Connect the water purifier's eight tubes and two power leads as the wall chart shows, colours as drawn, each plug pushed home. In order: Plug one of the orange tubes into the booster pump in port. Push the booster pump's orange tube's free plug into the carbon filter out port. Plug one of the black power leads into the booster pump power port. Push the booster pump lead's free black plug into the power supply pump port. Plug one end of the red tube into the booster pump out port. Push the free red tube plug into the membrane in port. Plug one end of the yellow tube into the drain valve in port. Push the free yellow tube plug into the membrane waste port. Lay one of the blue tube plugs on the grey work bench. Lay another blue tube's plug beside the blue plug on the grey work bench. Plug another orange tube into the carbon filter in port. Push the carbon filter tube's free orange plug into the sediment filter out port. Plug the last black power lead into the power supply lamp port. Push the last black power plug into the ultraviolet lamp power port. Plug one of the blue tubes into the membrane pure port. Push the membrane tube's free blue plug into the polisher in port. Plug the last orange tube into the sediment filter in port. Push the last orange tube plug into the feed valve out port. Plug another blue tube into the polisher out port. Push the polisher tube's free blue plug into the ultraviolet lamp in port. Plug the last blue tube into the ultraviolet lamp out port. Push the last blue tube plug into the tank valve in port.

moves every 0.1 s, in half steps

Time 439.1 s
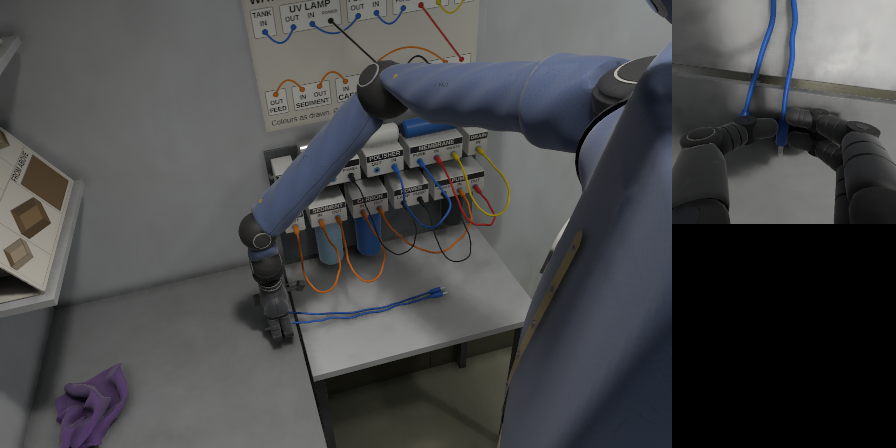C537 R437784505497599511528511405009t500481659i515511660m485515659e517623515

Ri500495500
Ri500495500
Rt500502500i500499500m500500501
Rt500508496i500496497m500495498
Rt500514493i500492495m500491496
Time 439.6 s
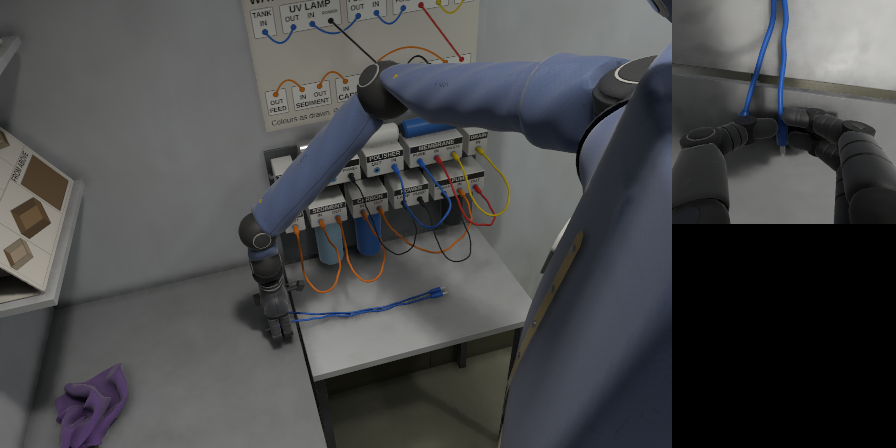C537 R437784505497599511528511405007t500481659i515507660m485515659e517624515

R502500499t500516491i500489493m500489495
R502500499
Ri500488494
hold
Rm500490496
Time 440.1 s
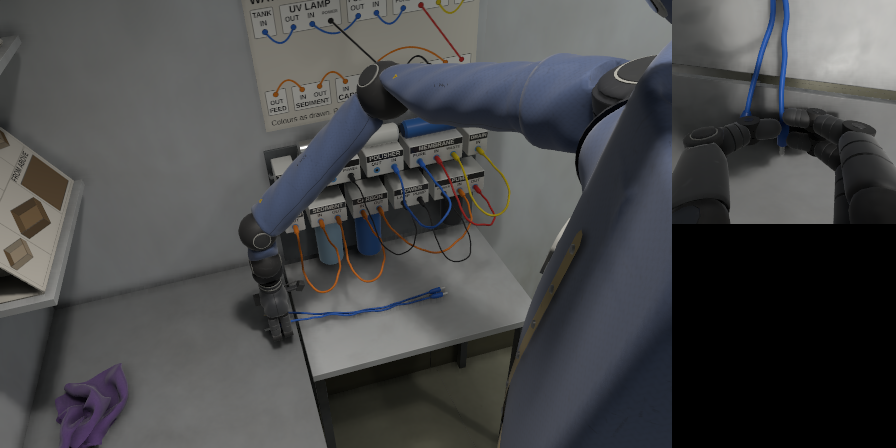C537 R437785506497599511528511405003t500485657i515508659m485513659e517624515

hold
R502502499
hold
R503494498
R504472495
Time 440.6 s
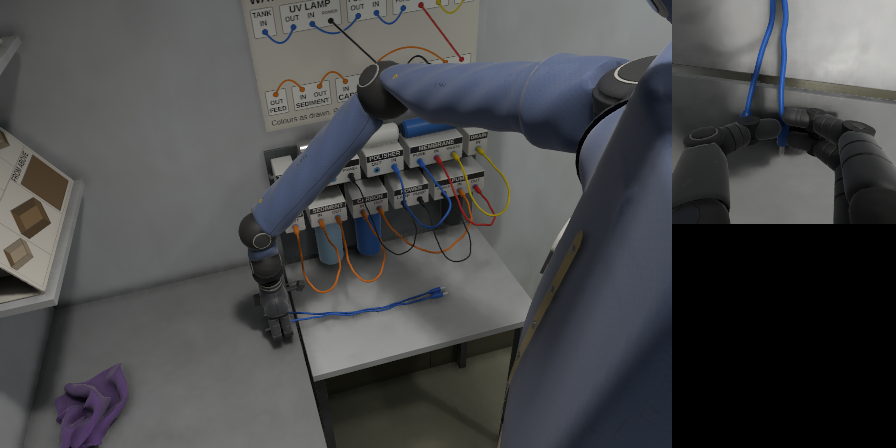C537 R437784505497599511528511405003t500485657i515508660m485513659e517624515

R509446488500502500500t500513493m500489495
R519420474500504500500t500512494i500489494m500490496
R532408464t500510495i500490494m500492496e527446528
R536396456499504498500t500512493i500488493m500490495e526442526
R539390452500506496500t500514492i500487492m500489494e524442523
